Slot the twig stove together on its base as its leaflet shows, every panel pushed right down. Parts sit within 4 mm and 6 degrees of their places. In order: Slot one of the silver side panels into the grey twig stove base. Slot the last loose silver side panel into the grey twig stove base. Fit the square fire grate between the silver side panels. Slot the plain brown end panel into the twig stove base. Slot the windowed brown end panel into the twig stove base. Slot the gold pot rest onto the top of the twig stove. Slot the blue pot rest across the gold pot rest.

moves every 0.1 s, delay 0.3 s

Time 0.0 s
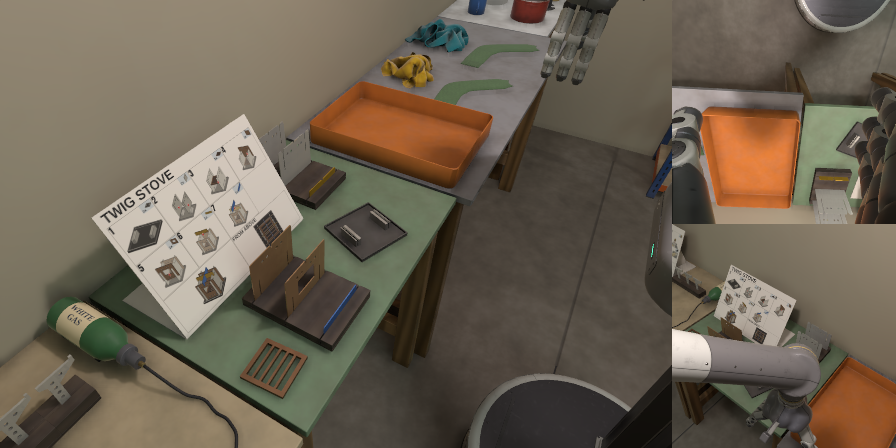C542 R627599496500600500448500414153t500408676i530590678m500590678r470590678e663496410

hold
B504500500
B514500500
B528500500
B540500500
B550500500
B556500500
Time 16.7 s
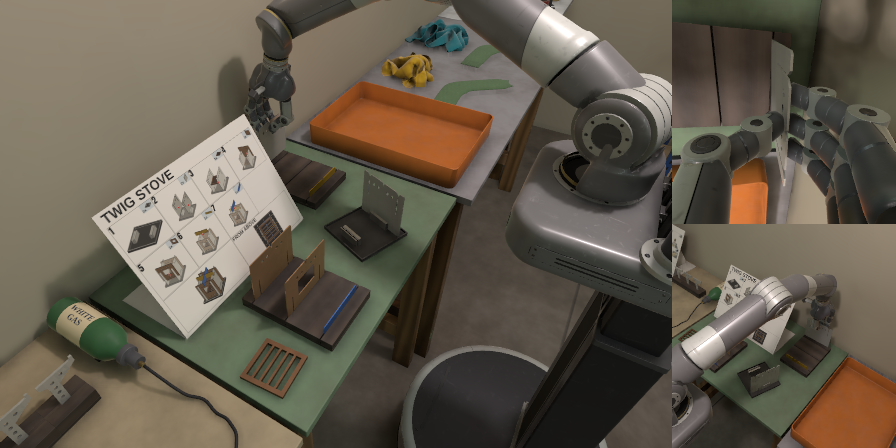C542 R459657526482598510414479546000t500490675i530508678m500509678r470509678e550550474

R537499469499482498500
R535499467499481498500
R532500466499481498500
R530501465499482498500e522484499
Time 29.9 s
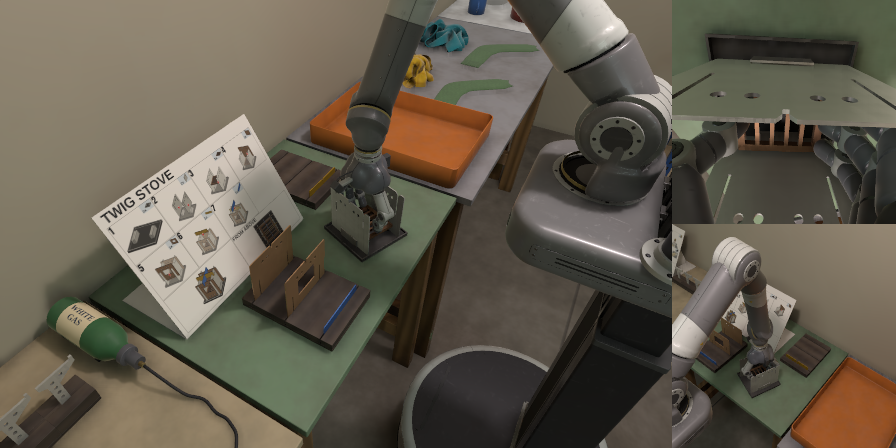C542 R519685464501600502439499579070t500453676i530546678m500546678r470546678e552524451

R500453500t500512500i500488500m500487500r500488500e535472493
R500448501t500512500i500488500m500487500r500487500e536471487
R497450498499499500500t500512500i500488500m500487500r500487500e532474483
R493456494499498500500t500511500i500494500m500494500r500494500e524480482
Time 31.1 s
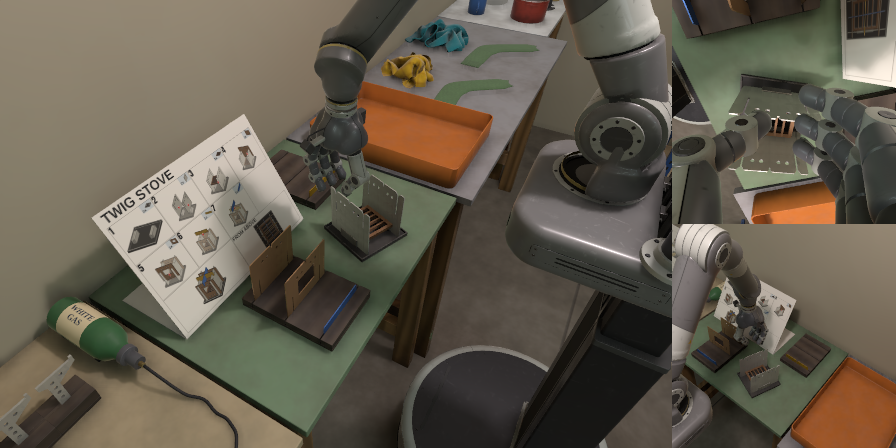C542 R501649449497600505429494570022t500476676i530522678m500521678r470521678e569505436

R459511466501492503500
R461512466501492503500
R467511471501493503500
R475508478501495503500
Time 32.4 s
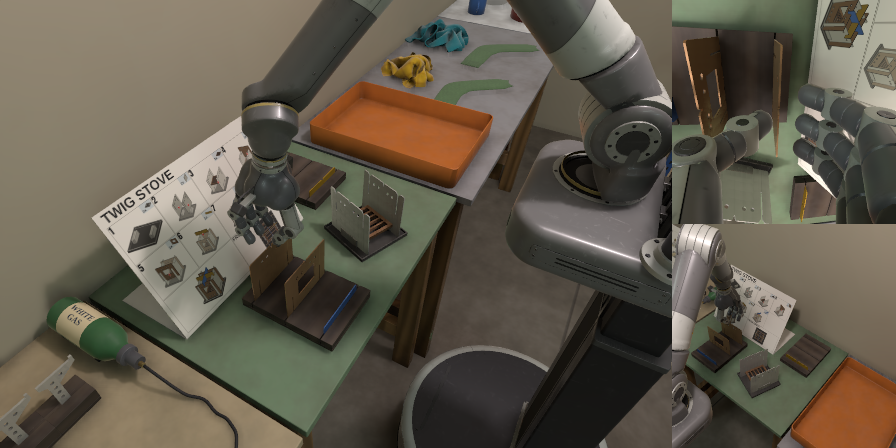C542 R468656420488599507415486551022t500477676i530521678m500521678r470522678e546519425

R500522501t500504500i500495500m500495500r500495500
R500520501t500504500i500495500m500495500r500495500
R500516500t500504500i500495500m500495500r500495500
R501510500t500504500i500495500m500495500r500495500
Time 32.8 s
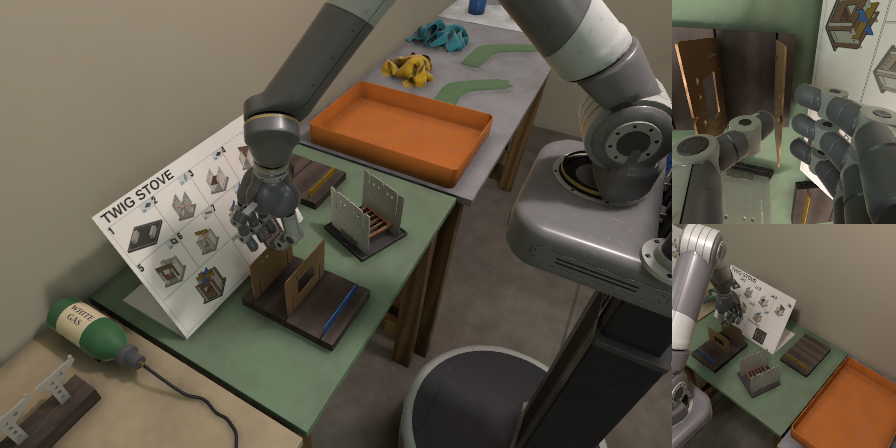C542 R468662420488599507415486551015t500480676i530518678m500517678r470518678e543522425

Rt500504500i500495500m500495500r500495500
Rt500504500i500495500m500495500r500495500
Rt500504500i500496500r500496500
Rt500503499i500499499m500498499r500498499
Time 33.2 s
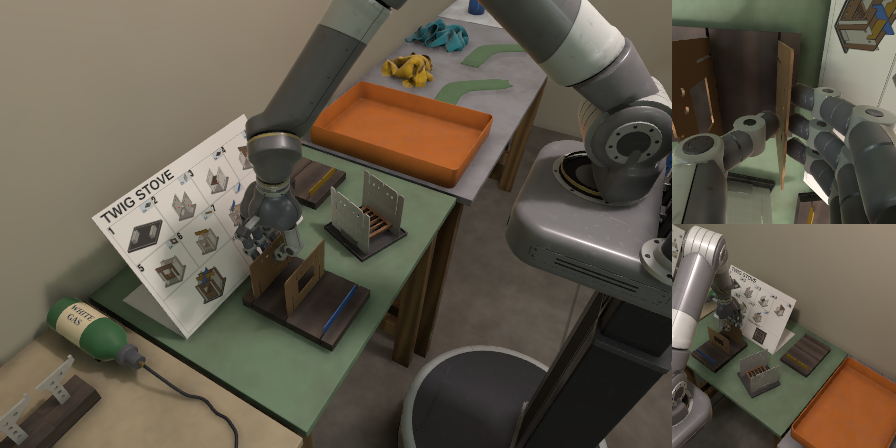C542 R468669420488599507415486551005t500484675i530512678m500512678r470512678e540526425

Rt500511495i500495497m500494497r500495497
Rt500519490i500491495m500490495r500491495
R500499500t500521489i500489495m500489495r500489495
R500496500m500489495
R500491500
R500486500
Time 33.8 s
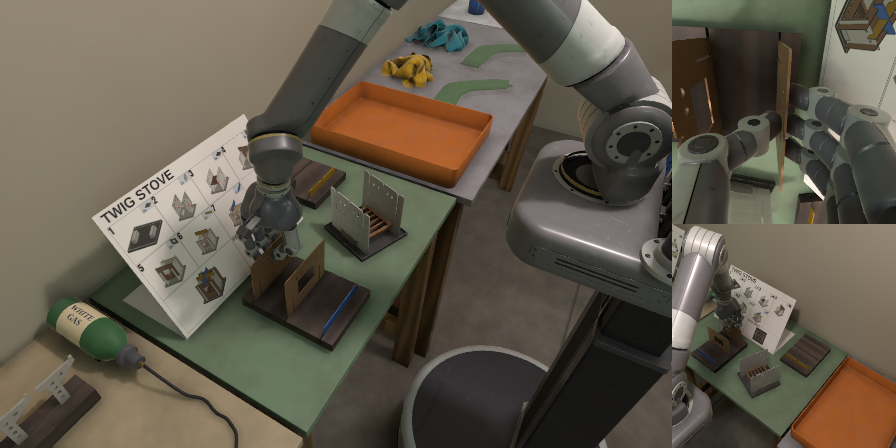C542 R468669420488599507415486551000t500488675i530508677m500508678r470508677e540526425

R501478502500501500500
R504471505
R511465513500502500500
R518462520500504500500
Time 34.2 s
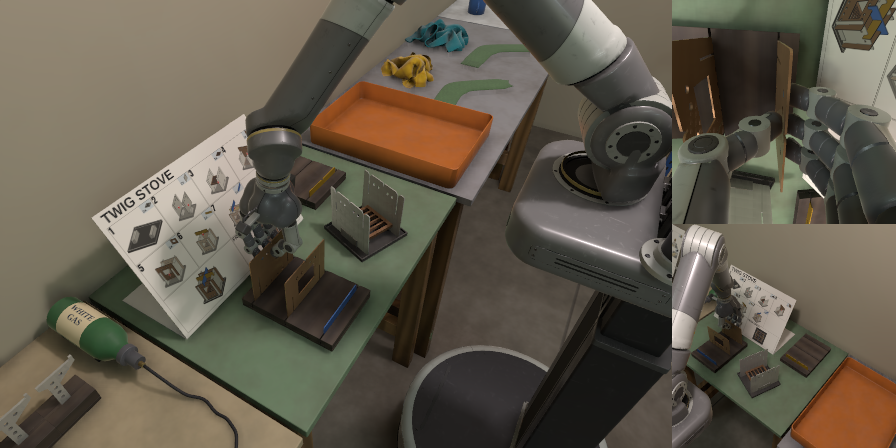C542 R468666420488599507415486551000t500488675i530508677m500508678r470508677e541524425

R523463526500506500500
R526466530500506499500
R527469532500506499500
R529472534500507500500
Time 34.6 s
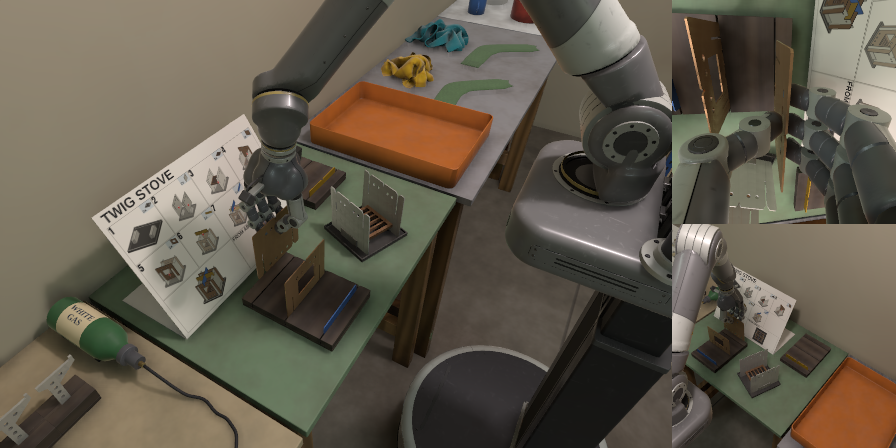C542 R472651426487599508417485554000t500488675i530508677m500508678r470508677e552514427

R530476535501507500500
R531481537501508500500
R532487538500508500500
R533493539500508499500
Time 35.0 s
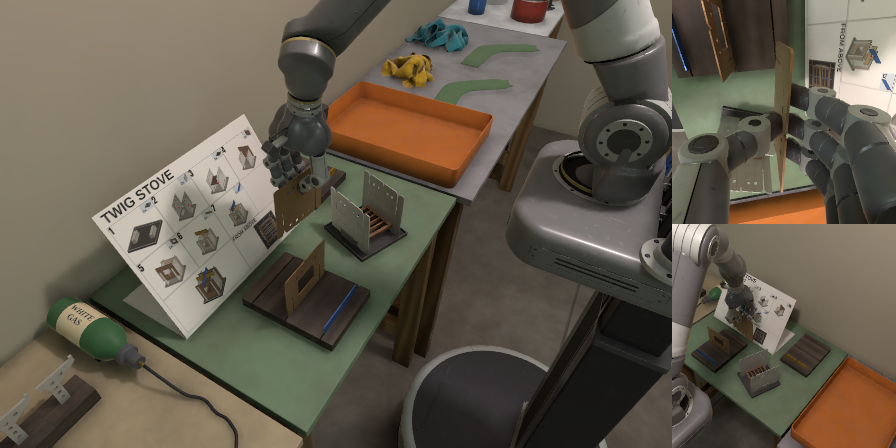C542 R484637440488599509423485562000t500488675i530508677m500508678r470508677e567504428

R534499540501508499500
R533504538501507500500
R528507532500506500500
R522507526501505500500
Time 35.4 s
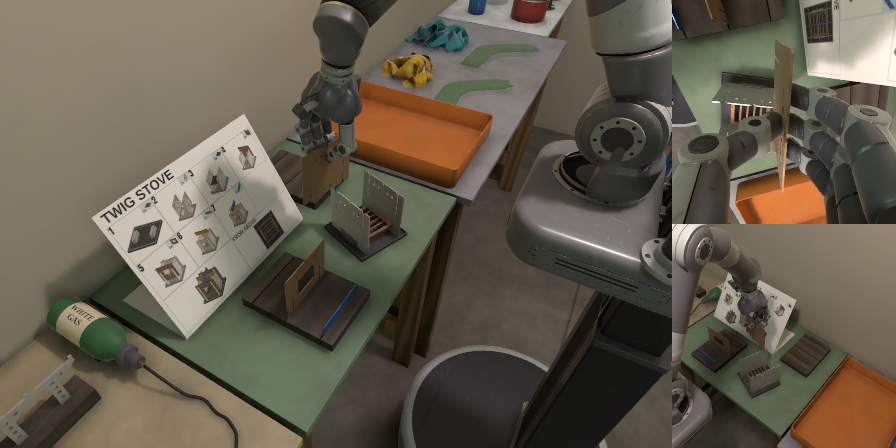C542 R499631457488599511431484571000t500488675i530508677m500508678r470508677e579499429

R513505516501504500500
R506502507
hold
hold
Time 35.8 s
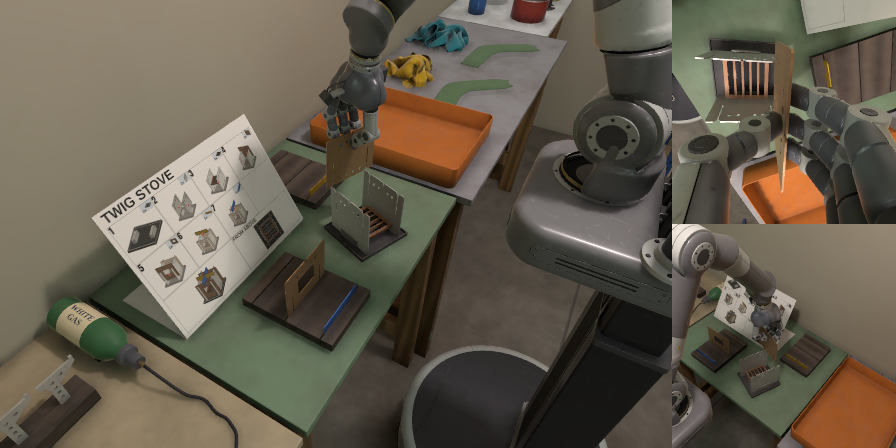C542 R511634471489599513438483577000t500488675i530508677m500508678r470508677e584498431

hold
R499505500499500499500
R499511500e494505511
R499514501
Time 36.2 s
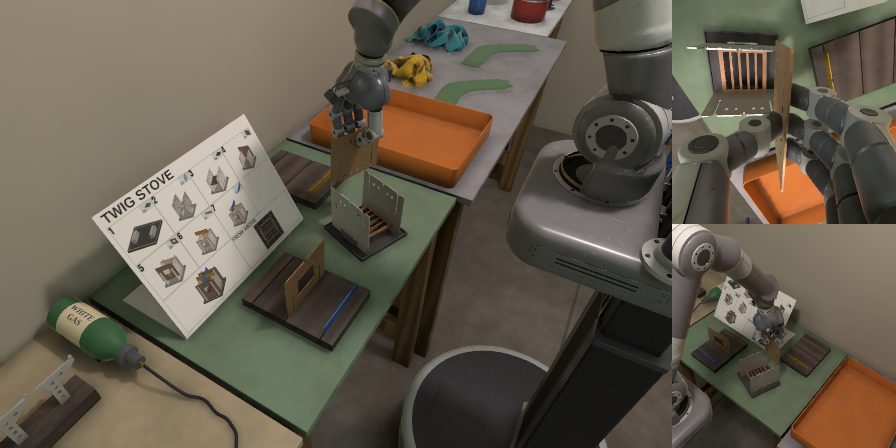C542 R513635473489599513439483578000t500488675i530508677m500508678r470508677e584498432

R500515501
R500520499
R500525500
R500528501
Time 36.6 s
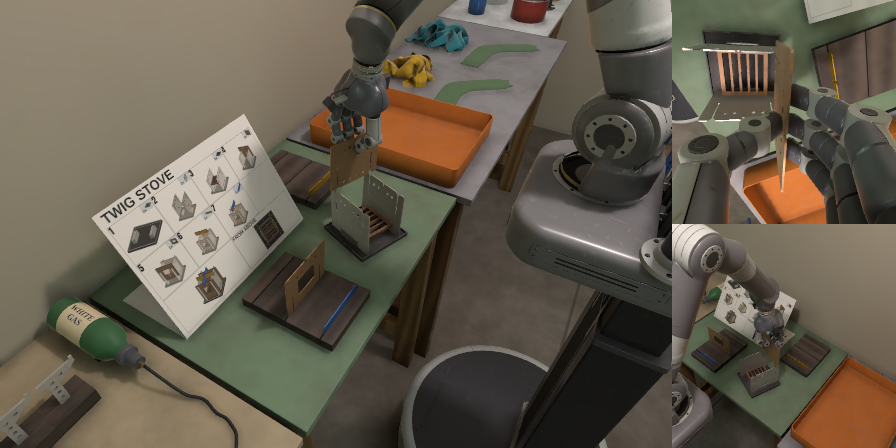C542 R512640474490599512439484578000t500488675i530508677m500508678r470508677e581500435

R500529501
R500527500
R500523500m500488495
R500521501
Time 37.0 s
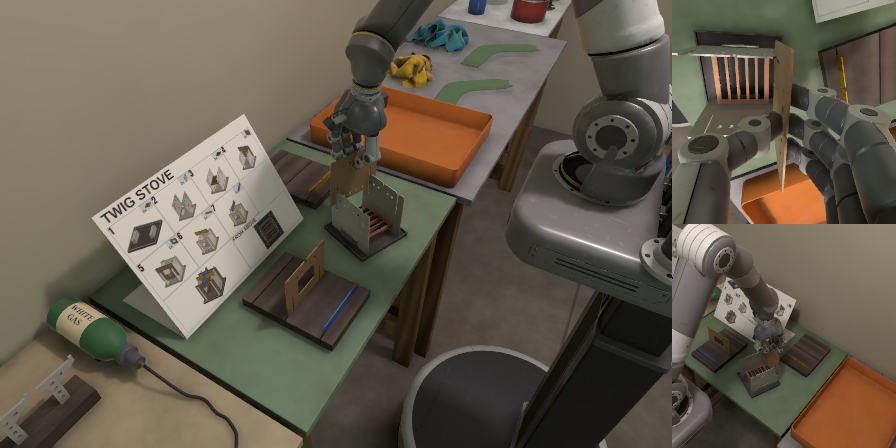C542 R512651474491599512439485578000t500488675i530508677m500508678r470508677e575504439

R500521500
R500520500499500500500
R500518500
R500514501
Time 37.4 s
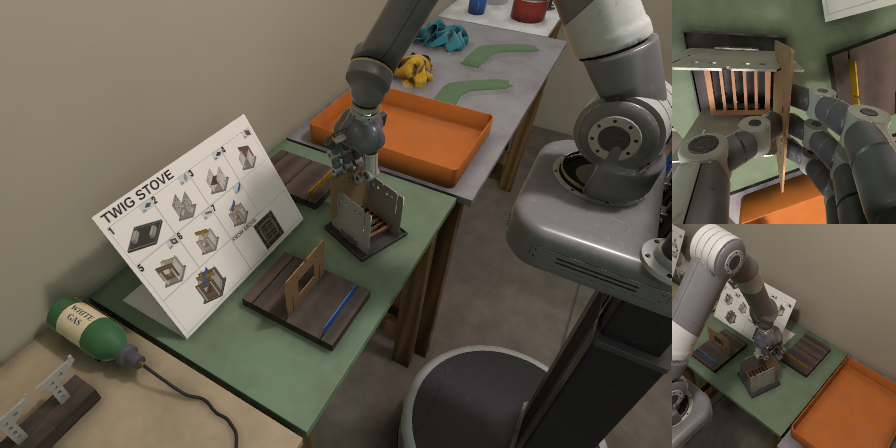C542 R512662474490599512439485578000t500488675i530508677m500508678r470508677e567509443

R500510500500500499500
R500505500
hold
R501501500
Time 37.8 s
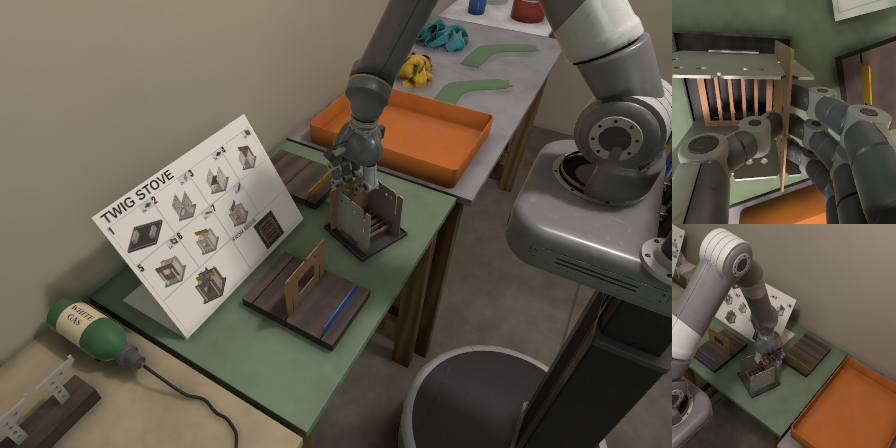C542 R512670474491599511439486578000t500488675i530508677m500508678r470508677e561514446

hold
Rt500514493i500492497m500491496r500492497
Rt500505498i500497499m500497499r500497499
R501500500t500499500i500501500m500501500r500501500
Rt500498500i500502500m500502500r500502500
R500499500t500497500i500503500m500503500r500503500
R500496500t500496500i500504500m500504500r500504500
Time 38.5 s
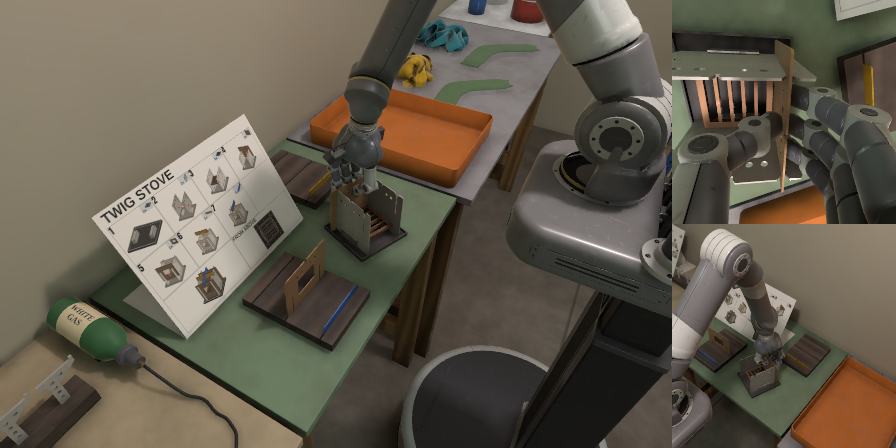C542 R512671474491599511439486578000t500488675i530508677m500508678r470508677e560515446

R500491500t500489500i500511500m500512500r500511500
R500480500t500492500
R500469499t500494501m500508500
R497466492499499500500i500504501
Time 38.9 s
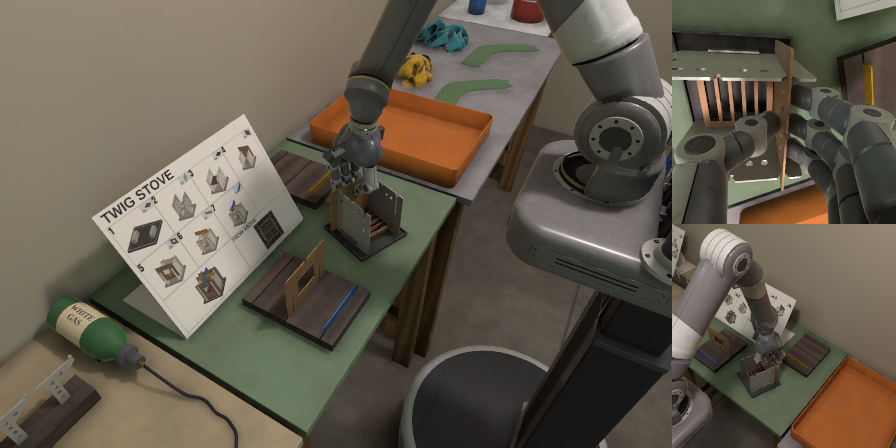C542 R512670474491599511439486578003t500485675i530511677m500511678r470511678e561515446

R494470484499497500500
R488481472500495500500r500501500
R483491461500494500500
R481497455500493499500
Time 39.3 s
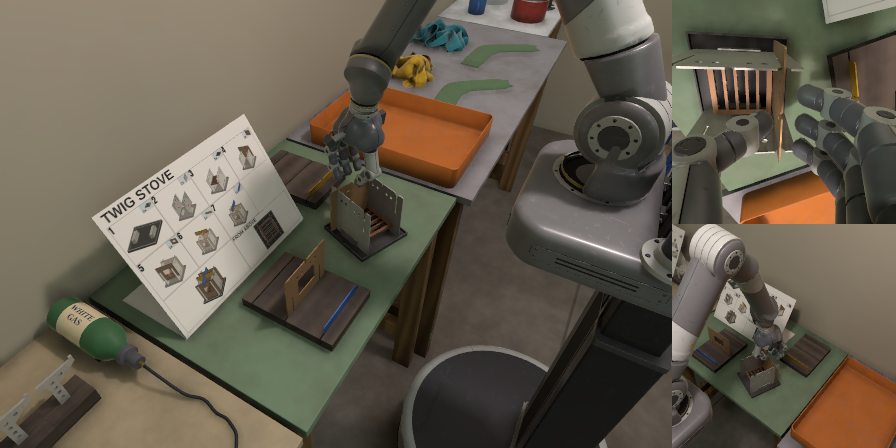C542 R512658473491599511439486578021t500477676i530521678m500521678r470520678e569508442

R481499453500493499500
R481500452500492500500
R481500452500492500500
R481500452499492500500e489503487
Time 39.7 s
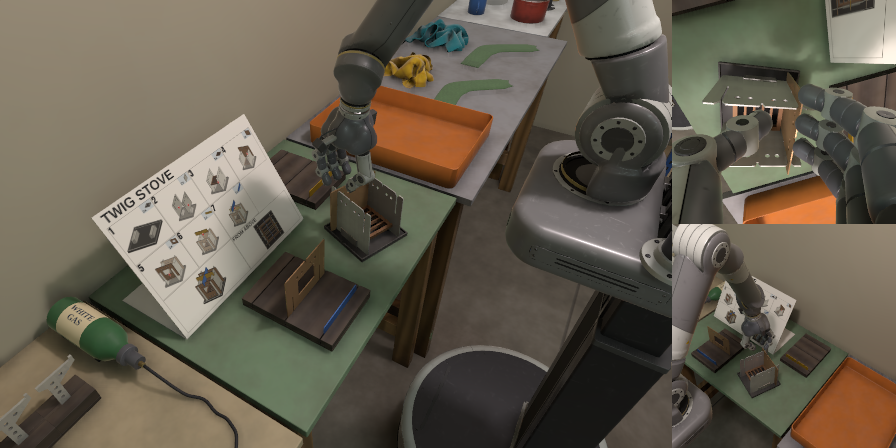C542 R505652457490599510432486572022t500476676i530522678m500521678r470521678e569505434

R480500452499492500500e488504488
R480501453500492500500e487505486
R481502454500492500500
R484505460500494500500
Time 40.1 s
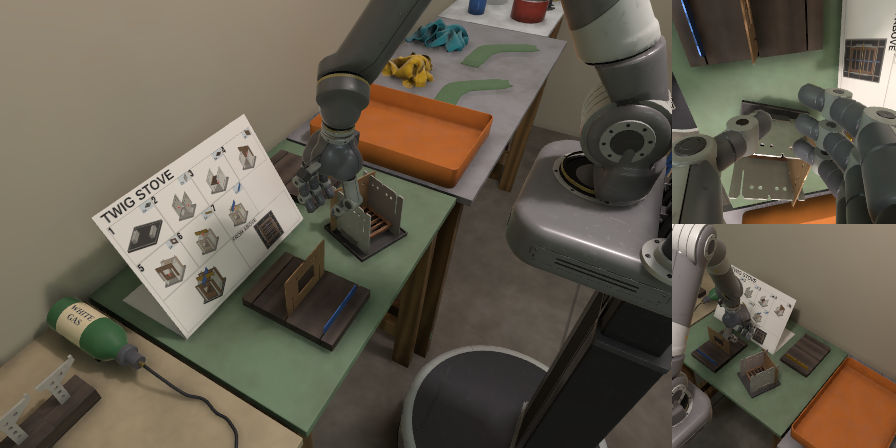C542 R496652435490599509424486563022t500476676i530522678m500521678r470521678e564506426

R488509468500495501500
R492508481499497501500
R496505491499498500500
hold
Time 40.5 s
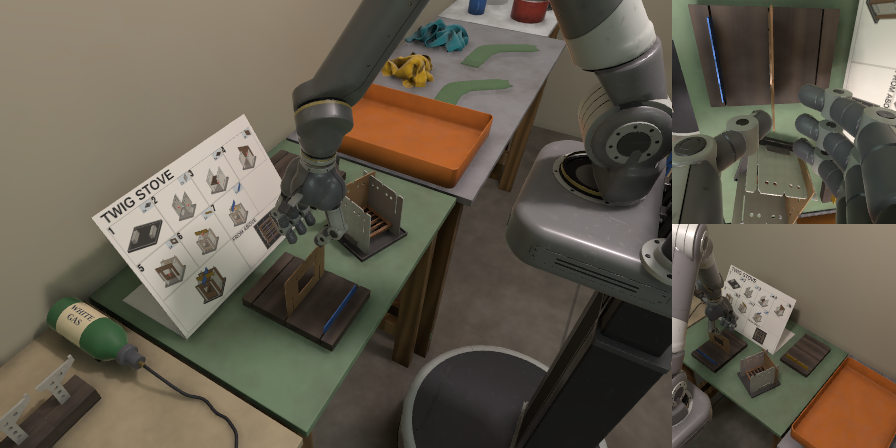C542 R488654415489599508417486554022t500476676i530522678m500521678r470521678e557509419

hold
hold
R500508500t500504500i500495500m500496500r500497500
R500515500t500505500m500495500r500496500
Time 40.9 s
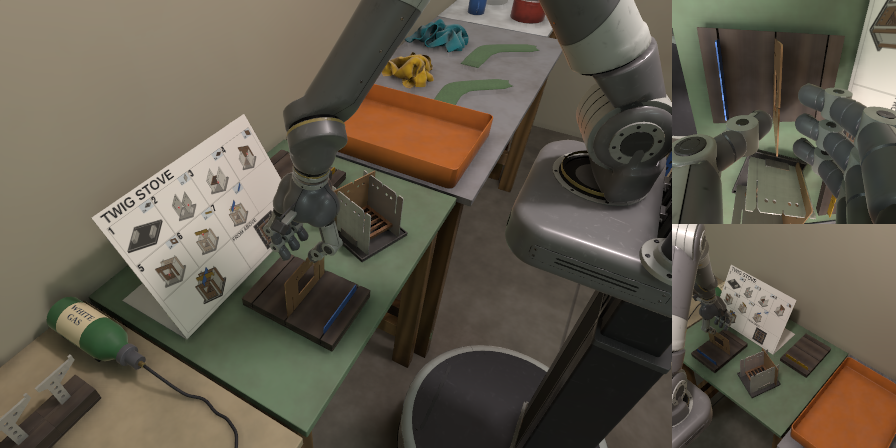C542 R486656409489599507415486551022t500476676i530522678m500521678r470521678e554511417

R500520500t500505500i500494500m500495500
R500522500t500505500i500494500m500495500r500496500
R501521501t500505500i500494500m500495500r500496500
R500517500500500501500t500505500i500494500m500495500r500496501
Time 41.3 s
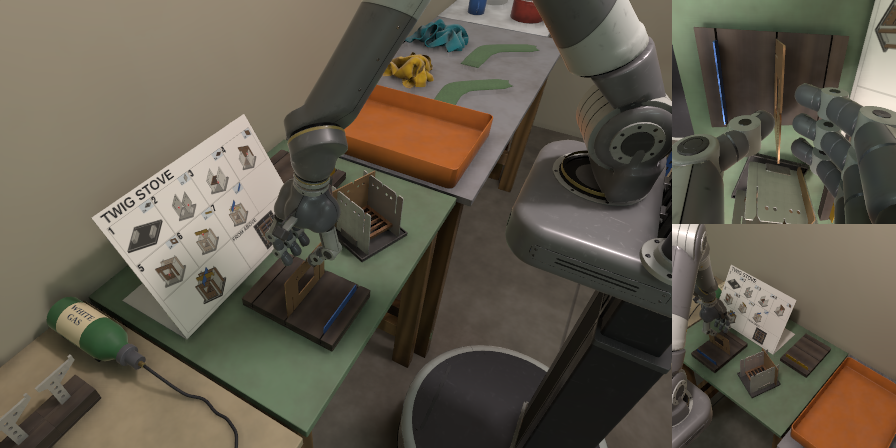C542 R486661409489599507415487551015t500479676i530518678m500518678r470519678e552512417

R500509500t500505500i500494500m500495500r500496500
R501503500t500505500i500495500m500495500r500495500
Rt500505500m500495500r500494500
Rt500500499i500499499r500495500
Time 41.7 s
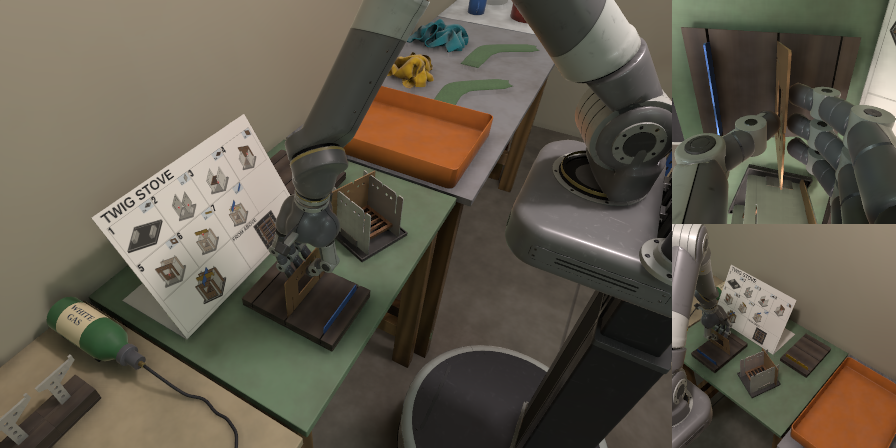C542 R486669409488599507415486551005t500485676i530511679m500512678r470515678e546517416

Rt500502499i500497499m500499499r500500499
R500499500t500510496i500493497m500495498r500497498
R500497500t500519492i500489496m500491496r500494497
R500491500t500523488i500487494m500488494r500490495
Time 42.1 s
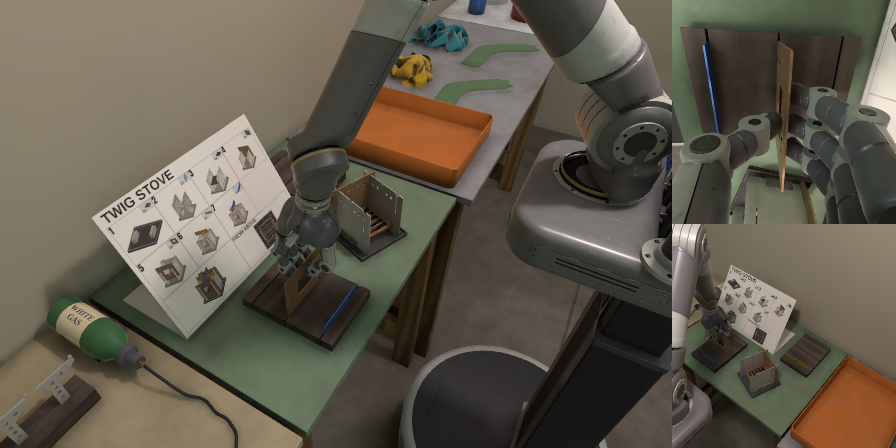C542 R486669409488599507415486551000t500486676i530509679m500509679r470509678e546517416

R501484500i500486494
R503475501t500521489m500487494r500489495
R508468504500501500500
R518463508500503500500
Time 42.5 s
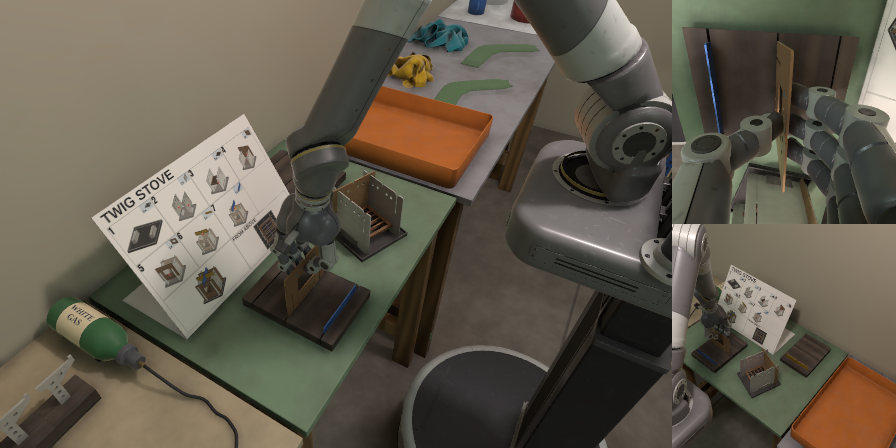C542 R486667409488599507415486551000t500489675i530508679m500509678r470509677e547516416

R528462513500505499500
R534464517500506499500
R537467521499506499500
R538471526499507499500
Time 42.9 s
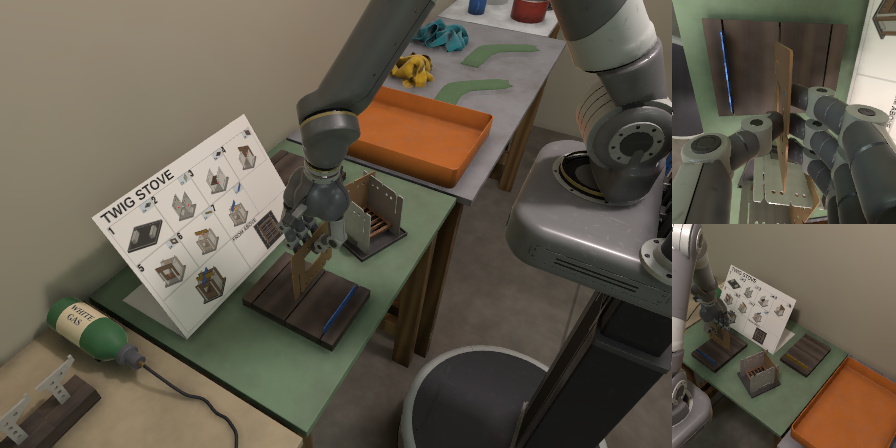C542 R492652412488599508417485554000t500489675i530508678m500509678r470509677e558508417

R538475530500508498500
R536481535500509498500
R533488540499510499500
R529494545499510499500
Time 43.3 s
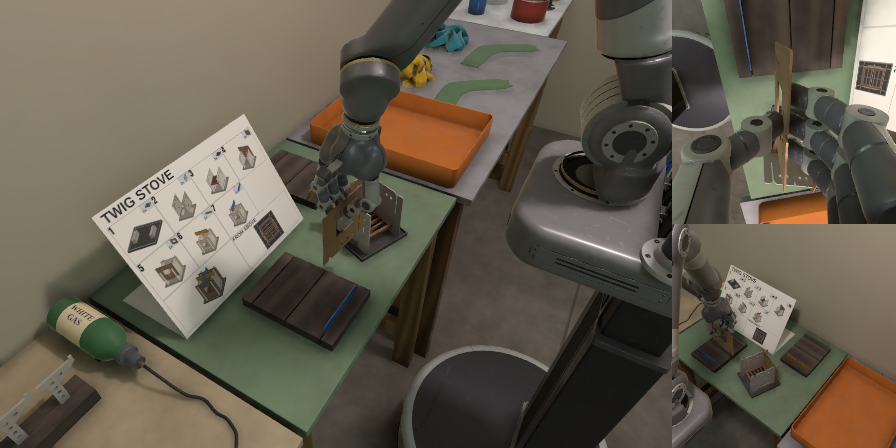C542 R508638422489599508423486562000t500489675i530508678m500509678r470509677e580497417

R525498547500509499500
R518502543500508499500
R512503536500507499500
R506502524
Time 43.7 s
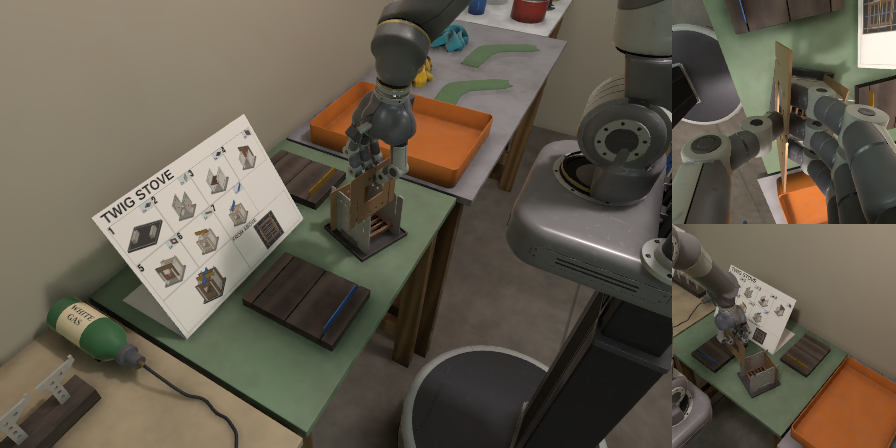C542 R522633440491599508433487573000t500489675i530508678m500509678r470509677e594493416

R502501512501502499500
R501500504
hold
R500499500
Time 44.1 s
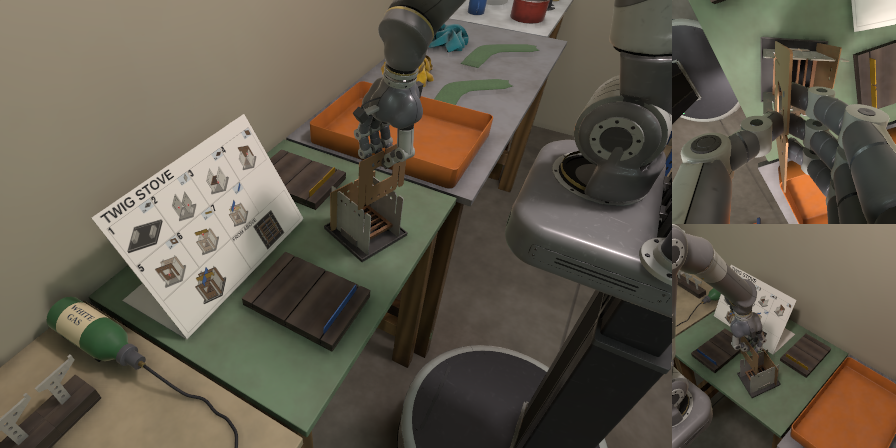C542 R527635454492599509439488578000t500489675i530508678m500509678r470509677e594494420

hold
R500500500
R500505500499501500500
R500511500498502500500
R500514501
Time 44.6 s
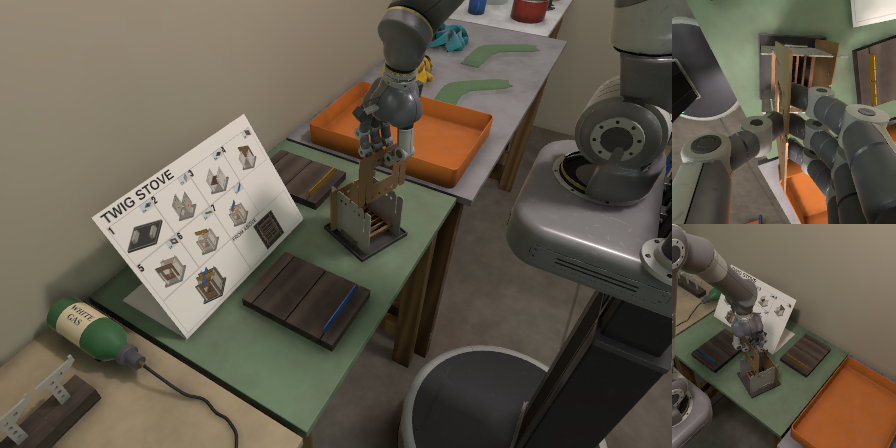C542 R527635455493599509439488579000t500489675i530508678m500509678r470509677e593494420

R500515500
R501519499
R501525499500500500500
R500529500
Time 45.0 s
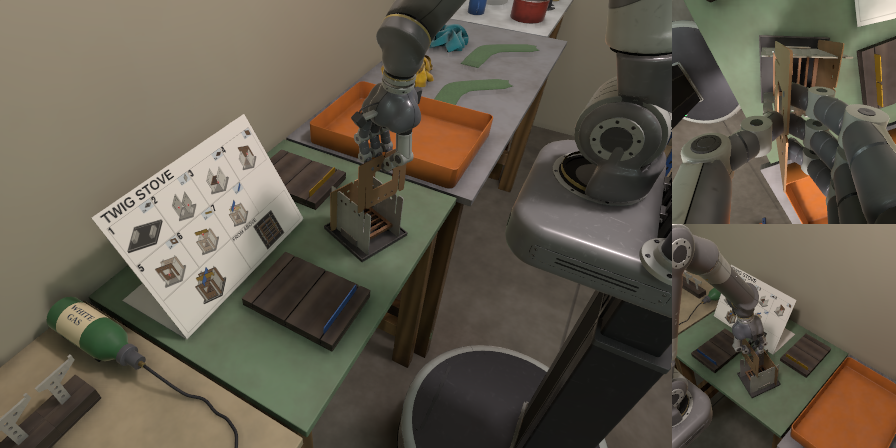C542 R527639455493599508441490580000t500489675i530508678m500509678r470509677e590495423

R500530500
R501527499
R501523499500500500500
R501521499
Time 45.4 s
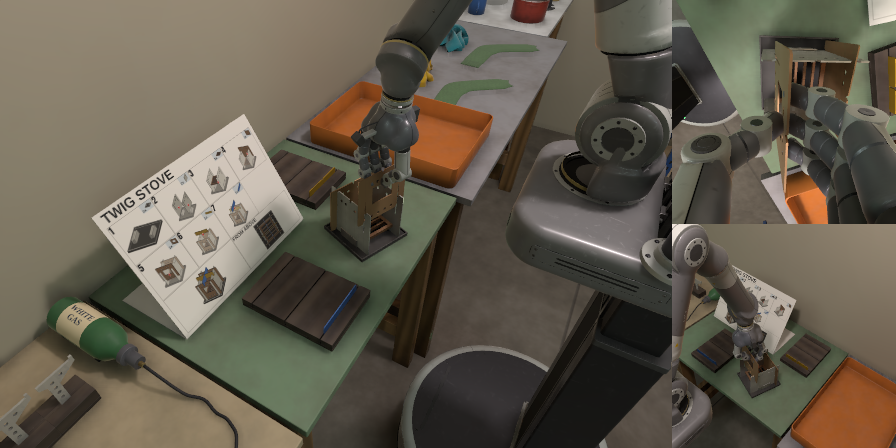C542 R527650455493600508441490580000t500489675i530508678m500509678r470509677e581498428

R501521500
R501520499
R500518499501500501500
R500514499
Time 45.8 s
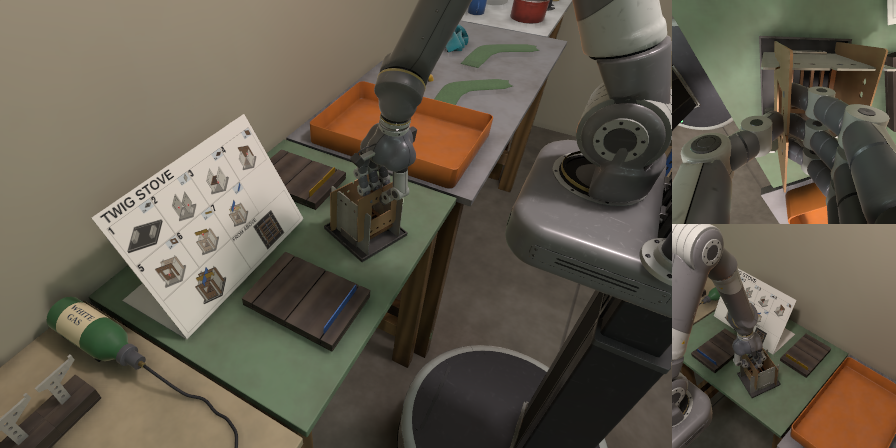C542 R527661454494600507441491580000t500489675i530508678m500509678r470509677e571503432

R501511499501500501500
R501506500501500501500
hold
hold
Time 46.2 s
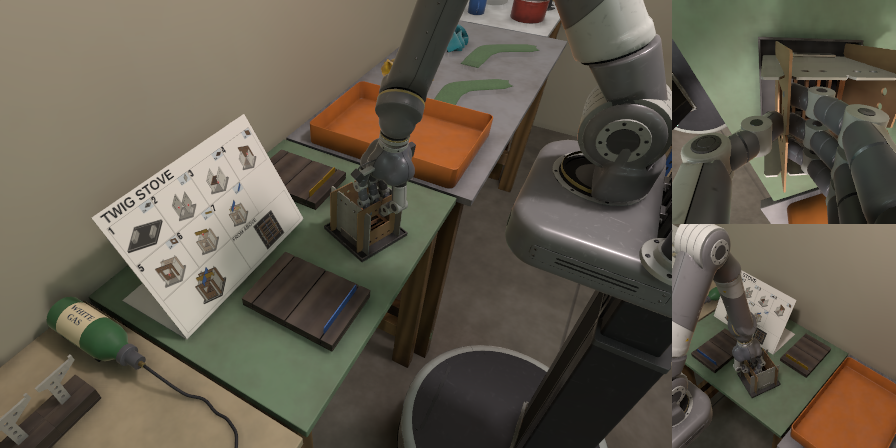C542 R527669454493599508441490580000t500489675i530508678m500509678r470509677e563508434

Rt500515493i500490496m500490496r500491497
R501500500t500505498i500496499m500497499r500497499
Rt500499500i500501500m500501500r500501500
R500499500t500498500i500502500m500502500r500502500
R500496500t500497500i500503500m500503500r500503500
R500491500t500496500i500504500m500504500r500504500
